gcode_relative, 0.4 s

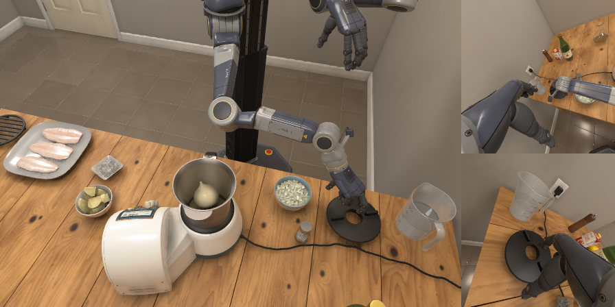R 649 -93 84, 0 0 -100, 96 30 0, 96, tips 15 -10 124, 24 101 126, 6 104 125, -10 40 68, -22 39 60. L 424 -62 460, 0 0 -100, -100 0 0, 96, tips 15 12 123, 21 -106 124, 4 -106 125, -13 -107 122, -28 -104 102. Camera 927 -659 926, -56 31 -77, 49 87 0

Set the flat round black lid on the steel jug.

T1 G91 G1 X0.7 Y0.1 Z-39.5 A0.0 B0.0 C0.0 S75.1
T1 M100 (thumb) 0.0 8.4 1.3
T1 M100 (index) -0.1 -3.3 0.7
T1 M100 (middle) 0.0 -4.2 0.0
